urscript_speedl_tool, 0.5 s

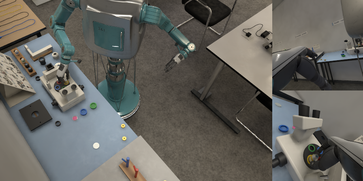R -408 1349 943, 2 100 -1, -55 1 -84, 15, tips 16 25 125, 15 65 126, 7 45 70. L 295 1320 1065, -68 67 -28, 21 55 80, 96, tips 15 12 123, 21 -106 124, 4 -106 125. Base. Camera 1471, 5 84 54, 100 -6 0

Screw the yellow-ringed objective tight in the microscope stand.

speedl(in_tool([0.000, 0.000, 0.000, 0.00, 0.00, 0.00]), a=5) # right
rq_move(254) # right
set_thumb([-0.020, 0.024, -0.001]) # right
set_index([0.021, -0.023, -0.003]) # right
set_middle([0.000, 0.000, 0.000]) # right
speedl(in_tool([0.000, 0.000, 0.000, 0.00, 0.00, 0.00]), a=5) # left
rq_move(0) # left
set_thumb([0.000, 0.000, 0.000]) # left
set_index([0.000, 0.000, 0.000]) # left
set_middle([0.000, 0.000, 0.000]) # left
set_base([0.000, 0.000, 0.000])
